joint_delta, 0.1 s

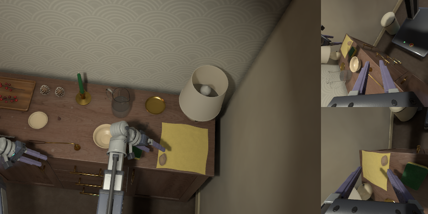R joints -2 53 53 -41 -91 7, 556 -311 156, 0 -65 -76, 10 75 -65, 77. L joints 22 4 20 43 -105 20, 444 156 168, 0 -71 -70, -58 58 -58, 29. Torso joints 646. Camera 41 -225 1599, 45 -6 -89, 9 -99 11

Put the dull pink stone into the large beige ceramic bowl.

L500500500500500500500 T472
